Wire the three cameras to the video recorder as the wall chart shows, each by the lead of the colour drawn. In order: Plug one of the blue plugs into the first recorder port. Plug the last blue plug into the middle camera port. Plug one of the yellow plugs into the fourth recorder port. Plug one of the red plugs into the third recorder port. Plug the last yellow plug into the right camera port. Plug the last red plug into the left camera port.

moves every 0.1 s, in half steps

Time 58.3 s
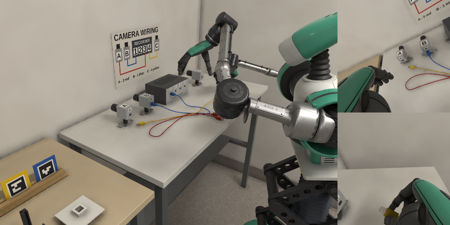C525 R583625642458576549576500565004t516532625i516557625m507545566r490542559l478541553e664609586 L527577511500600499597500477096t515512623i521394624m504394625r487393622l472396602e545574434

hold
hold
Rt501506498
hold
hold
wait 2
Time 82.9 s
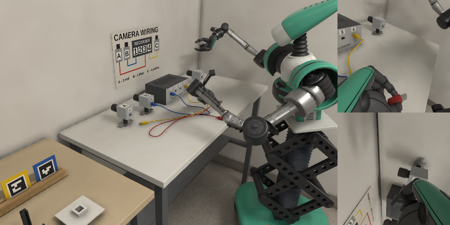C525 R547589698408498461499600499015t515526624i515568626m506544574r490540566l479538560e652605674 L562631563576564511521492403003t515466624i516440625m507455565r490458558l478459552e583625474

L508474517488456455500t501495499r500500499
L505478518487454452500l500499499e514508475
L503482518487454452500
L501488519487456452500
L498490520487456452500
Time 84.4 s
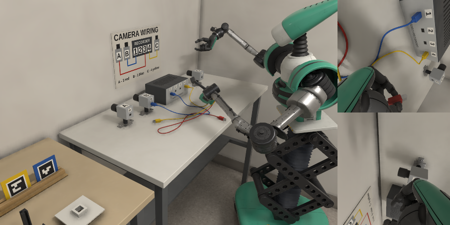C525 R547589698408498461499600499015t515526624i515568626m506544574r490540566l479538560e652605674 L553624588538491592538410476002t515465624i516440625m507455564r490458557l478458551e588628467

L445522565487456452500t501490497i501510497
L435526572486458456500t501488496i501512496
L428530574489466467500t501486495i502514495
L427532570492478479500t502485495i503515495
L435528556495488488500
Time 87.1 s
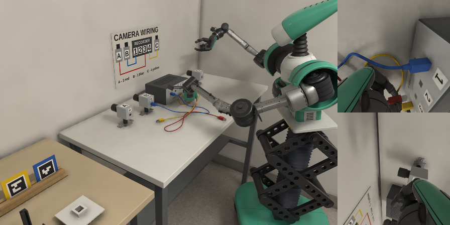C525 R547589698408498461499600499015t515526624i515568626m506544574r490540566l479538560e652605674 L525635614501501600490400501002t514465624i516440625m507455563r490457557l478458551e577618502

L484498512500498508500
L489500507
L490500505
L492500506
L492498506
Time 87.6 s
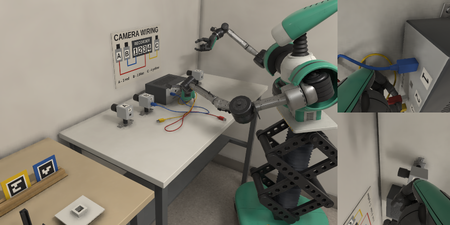C525 R547589698408498461499600499015t515526624i515568626m506544574r490540566l479538560e652605674 L522635616500501600494400501002t514465624i516440625m507455563r490457557l478458551e577616506

L494498505e494486505
L494498505e493484502
L493500504e494486505
hold
Lt502491497i501510497
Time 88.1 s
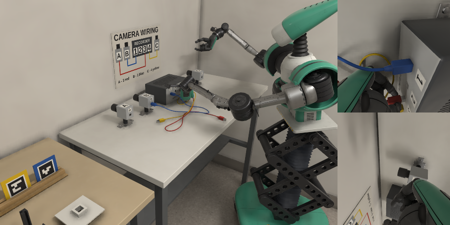C525 R547589698408498461499600499015t515526624i515568626m506544574r490540566l479538560e652605674 L521635617500501600494400501002t513464624i516440625m507455563r490457557l478458551e576614507

Lt503489497i502512496r500500499
Lt503488496i502513495
L499498502t503483494i503518493
L496496505t505474489i505527488m500500501
L496492507t505469485i506531484e496486507
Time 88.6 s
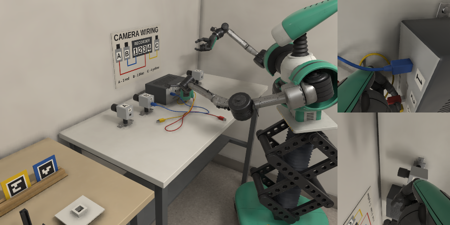C525 R547589698408498461499600499015t515526624i515568626m506544574r490540566l479538560e652605674 L521635618500502600494400502001t513463624i516441625m507455563r490457556l478458551e576613507

L495490509t506469485m499500500e496482507
L495490509m500500499e496482507
L495490511i506532484e497484512
L493490510l500500499e497484512
L492490512e498484514
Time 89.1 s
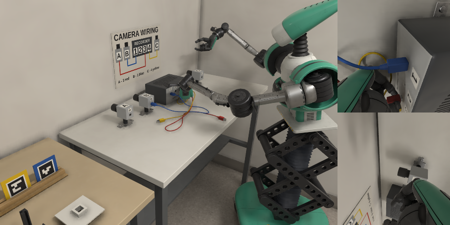C525 R547589697408498461499600499015t515526624i515568626m506544574r490540566l479538560e652605674 L520634618500502600493400502000t513462623i516439625m507455563r490457556l478458551e575610508

L490490514e498484514
L490492514e499484516
L492492514e500486515
hold
L495492511
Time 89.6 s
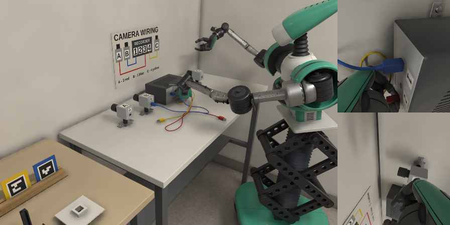C525 R547589697408498461499600499015t515526624i515568626m506544574r490540566l479538560e653605674 L519634619500502600493400502000t512461623i515439626m507455563r490457556l478458551e575607510

L498496506
L502500501
L505502497e496500484
L506502495
L506502495t505473488i505530486
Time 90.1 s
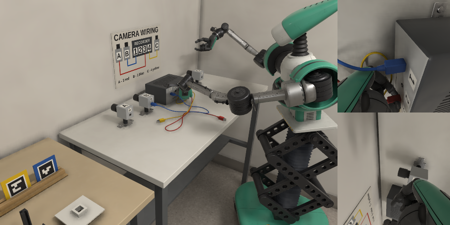C525 R547589698408498461499600499015t515526624i515568626m506544574r490540566l479538560e653605674 L519634619500502600494400502000t514462623i516440625m507455563r490457556l478458551e574607507

Lt504477491i504526489
Lt505474489i505529487
Lt505470486i505532484
L501500498t504469485i504533483
L502498501t503478490i504524489m500500502r500501502l501500501
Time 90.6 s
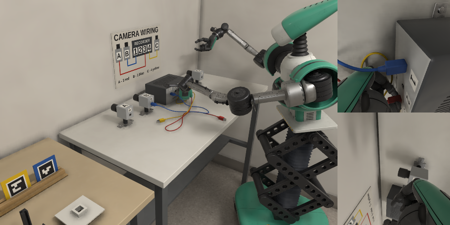C525 R547589698408498461499600499015t515526624i515568626m506544574r490540566l479538560e653605674 L519635619500501600494400501000t514463624i517441626m507455563r490457556l478458551e574607507

L502498499t502496498i501506497m500501507r500501504l501502505
L505496483t501510500i498493499r500503507l501502508
L509494461t501512501i498491500m499501509r500502508
L514482438t500512501i498491500l500501504
L520470427t500506501i499495501m500501503l500500502
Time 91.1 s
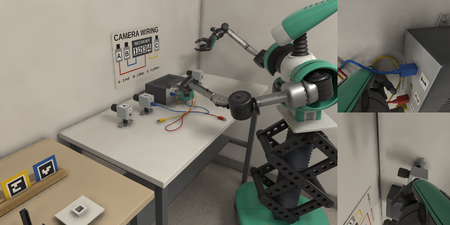C525 R547589698408498461499600499015t515526624i515568626m506544574r490540566l479538560e653605674 L521632610499502600494400502016t515475624i515431625m506457573r490460565l478461559e573608498

L521450437t500501500i500499500m500500502
L519438456i500501500r500500501
L517436472e495472461
L513446479t500499500e496474470
L510462482i500501500
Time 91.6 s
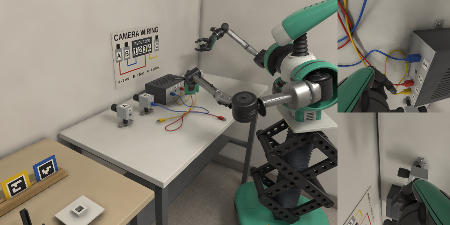C525 R547589698408498461499600499015t515526624i515568626m506544574r490540566l479538560e653605674 L526619600499502600494400502015t515475624i515431625m506457574r490460566l478460560e572604484

L506476485
L502488492
L502496499
hold
hold
hold
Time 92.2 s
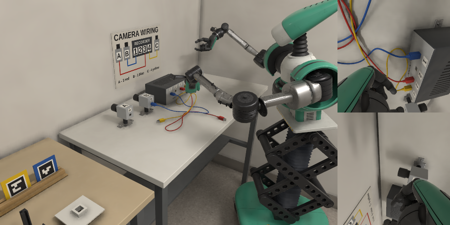C525 R547589698408498461499600499015t515526624i515568626m506544574r490540566l479538560e653605674 L526617599500502600494400502015t515474624i515432625m506457574r490460566l478460560e572603482

B501506503
B504516508
B506529514
B509540519
B510550524
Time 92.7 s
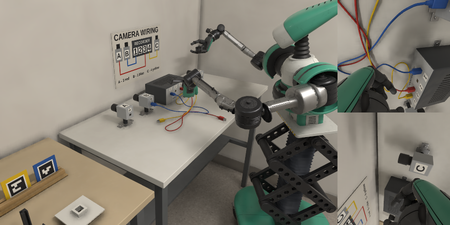C525 R537590680410498456499600499015t515526624i515568626m506544574r490540566l479538560e645605663 L520617580495502600494400502015t515474624i515432625m506457574r490460566l478460560e571603468

B512557528
B512562531
B513566532
L501498498 B513567533
B514566533
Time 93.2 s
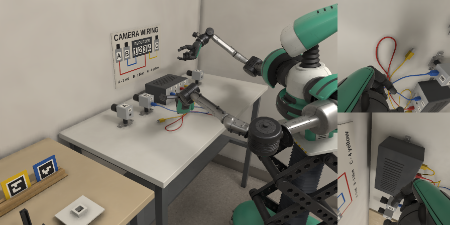C525 R514589632415498447499600499015t515526624i515568626m506544574r490540566l479538560e624605629 L509617531484502599494400501015t515474624i515432625m506457574r490460566l478460560e572603427

B513563531
B512557528
B510548524
B508538519
B506528513
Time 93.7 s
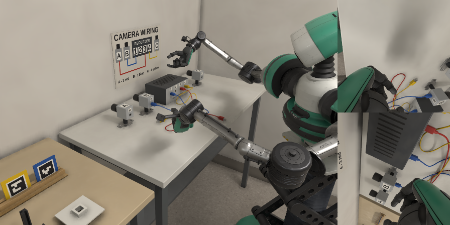C525 R501589595420499440499600499015t515526624i515568626m506544574r490540566l479538560e609605598 L504617494476501597493400500015t515474624i515432625m506457574r490460566l478460560e577603393

B504516507
hold
hold
hold
hold
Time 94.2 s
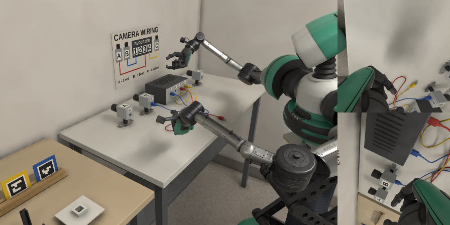C525 R499590591421498439499600499015t515526624i515568626m506544574r490540566l479538560e607605593 L504617490475502597494400500015t515474624i515432625m506457574r490460566l478460560e577603388

hold
hold
hold
hold
R500512487510496501500t500501500i500498500
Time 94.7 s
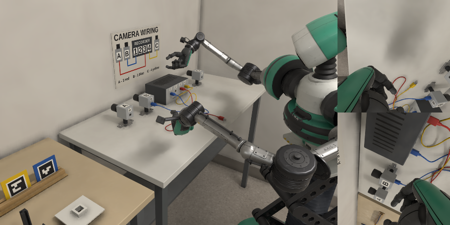C525 R499589590421499439499600499015t515526624i515568626m506544574r490540566l479538560e607605593 L504617490475502597494400500015t515474624i515432625m506457574r490460566l478460560e577603388

R496524470524492503500
R495536455538486507500
R495542446548484508500
R494546444553480510500
R494546442558480509500
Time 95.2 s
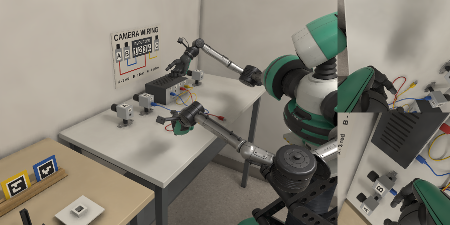C525 R498601578430519431490593536013t515527624i515567626m506544574r490540566l479538560e609608593 L504617489475502597494400500015t515474624i515432625m506457574r490460566l478460560e577603388

R494546442560478509500
R494546442562478510500
R494548444562478510500
R494546444562480510500
R494548444560480509500e500468508
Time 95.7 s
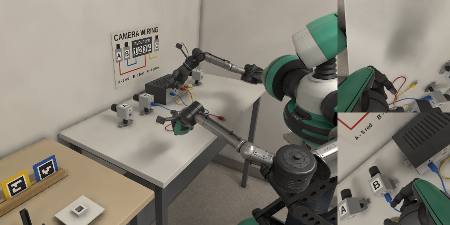C525 R497614563440550438472559576013t515527624i515567626m506544574r490540566l479538560e610606594 L504617489475502597494400500015t515474624i515432625m506457574r490460566l478460560e577603388

R496552444560478509500e497458510
R495556446560478509500e489452507
R495560446560480509500
R495562448555482510500
R495564453550484509500
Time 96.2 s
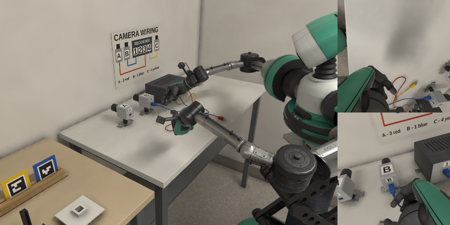C525 R496631550445573460453513587013t515527624i515567626m506544574r490540566l479538560e606590595 L504617489475502597494400500015t515474624i515432625m506457574r490460566l478460560e577603388

R496560463534488506500
R498556470520492504500
R499546481
R499530489
R499512496500500500500
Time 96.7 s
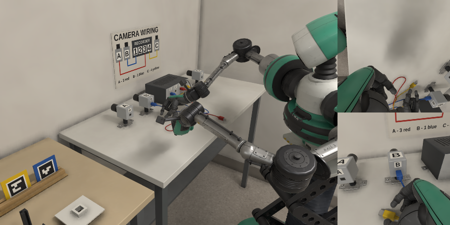C525 R495643545445576467449500586013t515527624i515567626m506544574r490540566l479538560e594573590 L504617489475502597493400500015t515474624i515432625m506457574r490460566l478460560e577603388

hold
hold
hold
R499502502t500498500i500502500
R496506501
R494508500500502500500
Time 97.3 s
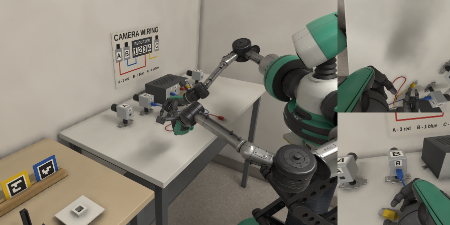C525 R495644545445576467449500586015t515525624i515568626m506544574r490540566l479538560e593572589 L504617489475502597494400500015t515474624i515432625m506457574r490460566l478460560e577603388

R494508500
R494508498
R494508498
R494510500
R494510500500502500500
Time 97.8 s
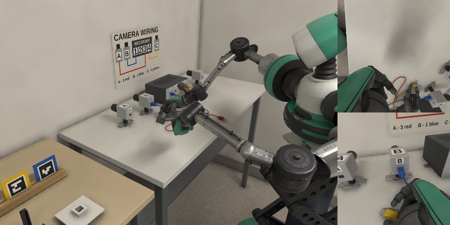C525 R493647545444576467449500586016t515525624i515568626m506544574r490540566l479538560e590571587 L504617489475502597494400500015t515474624i515432625m506457574r490460566l478460560e577603388

R494508498
R494508498
R496510499
R498512499
R498510499e494508498
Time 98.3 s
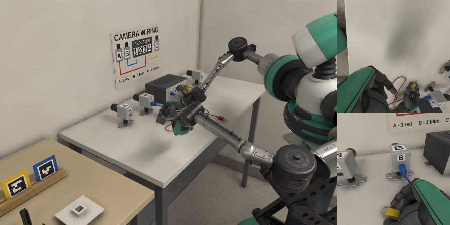C525 R492649544444576468450500587016t516525624i515568626m506544574r490540566l479538560e587571586 L504617489475502597494400500015t515474624i515432625m506457574r490460566l478460560e577603388

R498510499e498510501
R500512500t499500500e501514504
R500500500t499504500i500496499e500500500
Rt499505499i500493498m500500499
Rt499511497i501487496m500500497r500500497l501501498
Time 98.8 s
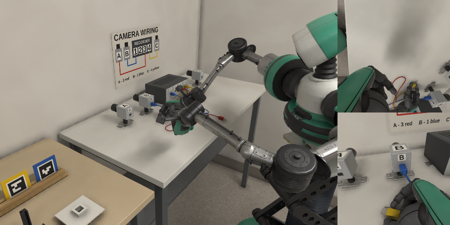C525 R492649544444576468450500587010t516529624i516563624m506544574r490540566l479539560e587571586 L504617489475502597494400500015t515474624i515432625m506457574r490460566l478460560e577602388

Rt501516495i502484495
Rt500513496m500500497r500500497l501500497
Rm500500497r500500497l501500497
Rt500508498i501493498m500500497
Rt499502500i500498500m500500497r500500497l500500498
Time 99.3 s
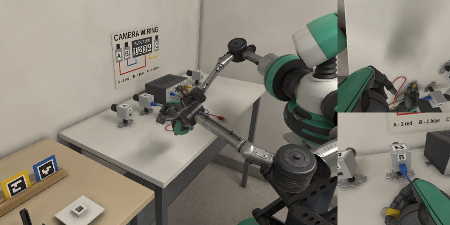C525 R492650544444577468450500587004t516533623i516559624m507544569r490540561l479539555e587572586 L504617489475502597494400500015t515474624i515432625m506457574r490460566l478460560e577603388

Rm500500497r500500497l500500498
R500490500t500503500m500500497l500500498
R502478501t500504499i501496499m500500497r500501498l500501498
R502454499m500500497
R502432499m500501498l500501499
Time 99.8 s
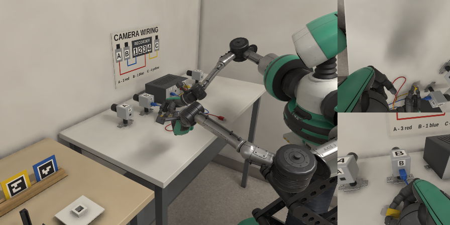C525 R492643544444576468450500587005t515532623i516560624m507544564r490540558l479540553e589571587 L504617489475502597493400500015t515474624i515432625m506457574r490460566l478460560e577603388

R500420500i500495499r500501499l500501499
R500420500501500498500t500505499
R500420500t501507498i501493498r500501499l500501499
R500422500t501505499i501495499m500500499r500501499
R502448501
